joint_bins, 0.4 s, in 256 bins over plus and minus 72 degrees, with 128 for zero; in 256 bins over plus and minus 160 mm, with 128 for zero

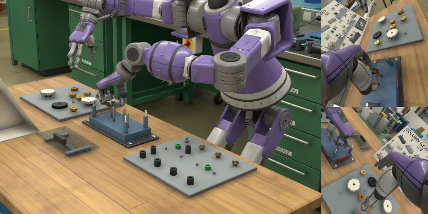R joints 109 79 -69 121 83 -65 18, 476 -267 162, 1 0 -100, 90 43 0, 96, tips 15 -12 123, 24 106 124, 6 106 125, -10 41 66. L joints 105 28 -82 101 70 -58 14, 511 -48 63, 0 0 -100, -50 86 0, 6, tips 18 -32 107, 18 -61 108, 6 -45 63, -10 -42 56. Torso joints 404. Base. Camera 1408 1311 662, -59 -73 -34, -78 63 1

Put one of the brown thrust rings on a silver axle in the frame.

128 128 128 128 128 128 128 255 128 128 128 128 128 128 128 128 128 128 128 128 125 128 124 126 125 133 128 0 128 128 128 128 128 128 128 128 128 128 128 128 129 128 128 128
